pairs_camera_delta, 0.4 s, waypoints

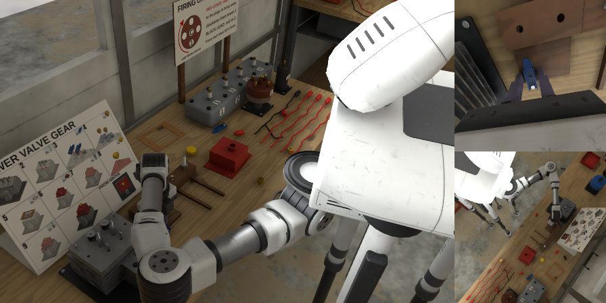R -194 206 1186, -5 76 65, 55 -52 65, 30. Base. Camera 957, 5 -76 -64

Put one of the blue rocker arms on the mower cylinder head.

position x=+0 y=+0 z=+0 rotation rx=-0.1 ry=+0.3 rz=+0.3 grip=-30 | base forward=+0 left=+0 turn_left=+0.0
